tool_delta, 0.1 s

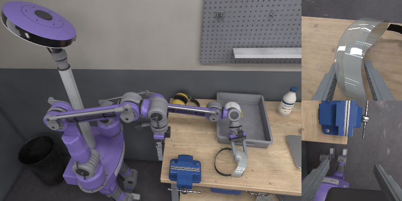R -24 793 553, 0 100 0, -15 0 -99, 80. L 388 1061 658, 13 78 -61, -99 7 -12, 44. Camera 1109, -6 68 74, 100 9 0

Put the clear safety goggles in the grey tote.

R501500500 L503499495502500501482
